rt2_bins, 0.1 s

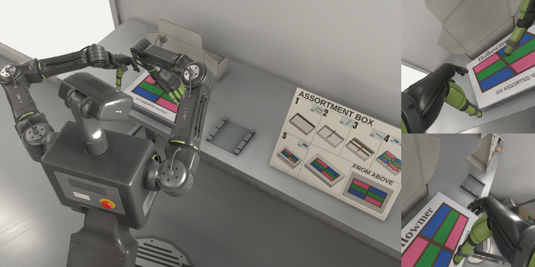R 494 -25 112, 14 9 -99, -22 -97 -12, 96, tips 13 -31 114, 21 97 125, 4 97 126, -11 92 122, -28 105 102. L 525 177 108, 5 0 -100, -97 22 -5, 96, tips 15 13 123, 24 -106 124, 6 -107 125, -10 -41 66, -22 -39 59. Base. Camera -622 -559 1329, 60 23 -76, 32 -95 -3

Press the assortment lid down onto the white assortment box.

0 123 130 134 128 128 128 0 128 128 128 128 128 128 128 128 128 128 128 128 128 128 128 123 129 133 128 128 128 1 128 128 128 128 128 128 128 128 128 128 128 128 128 128 128 128 128 128
